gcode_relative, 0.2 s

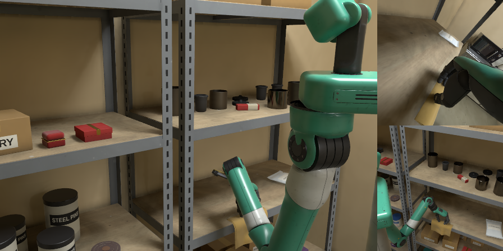R 237 -500 21, 0 -1 -100, -57 -82 1, 34, tips 21 31 153, 30 85 155, 6 85 155. Camera 272 893 723, 15 -96 -24, -99 -15 1

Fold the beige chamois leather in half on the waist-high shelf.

G91 G1 X0.0 Y0.0 Z0.0 A0.0 B0.0 C0.0 S36.2
